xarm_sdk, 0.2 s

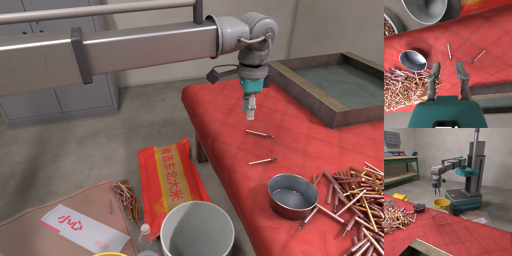R 632 736 181, 0 0 -100, -61 79 0, 30. Camera 816 193 516, -45 69 -56, 85 53 -3
arm.set_servo_cartesian([632.4, 736.0, 181.1, -179.9, -0.2, -142.6])
arm.set_gripper_position(362)

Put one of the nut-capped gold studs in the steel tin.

arm.set_servo_cartesian([632.4, 736.0, 152.8, -179.9, -0.2, -142.6])
